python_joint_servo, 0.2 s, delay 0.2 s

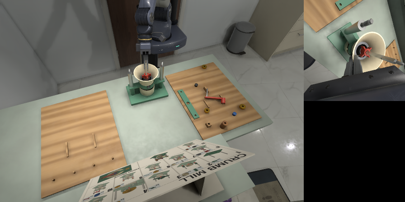R joints 37 20 104 15 31 -118, 441 -249 990, 43 -15 -89, 84 -30 45, 2. Torso joints 495. Base. Camera 1036 -458 1582, -53 22 -82, 37 93 0
arm.servo_j([0.644, 0.347, 1.818, 0.262, 0.541, -2.066])
arm.gripper.move(0.002)
torso.move(0.495)
base.move(0.000, 0.000, 0.000)

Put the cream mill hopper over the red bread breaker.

arm.servo_j([0.643, 0.348, 1.817, 0.261, 0.540, -2.065])
arm.gripper.move(0.018)
